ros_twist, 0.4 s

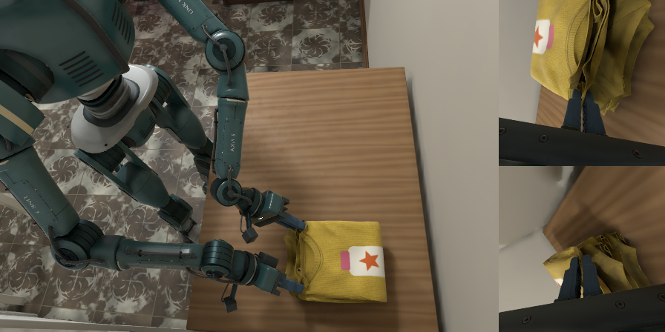R 633 -203 82, 73 17 -66, -68 7 -73, 5. L 577 -71 80, 76 14 -63, -58 -26 -77, 5. Base. Camera 707 -278 921, -34 32 -89, 87 48 -16

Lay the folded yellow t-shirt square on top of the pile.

right_twist: {linear: {x: 0.000, y: 0.001, z: -0.002}, angular: {x: 0.00, y: 0.00, z: 0.00}}
right_gripper: {position: 0.000}
left_twist: {linear: {x: -0.001, y: 0.002, z: -0.002}, angular: {x: 0.00, y: -0.02, z: -0.02}}
left_gripper: {position: 0.000}
cmd_vel: {linear: {x: 0.000, y: 0.000}, angular: {z: 0.000}}
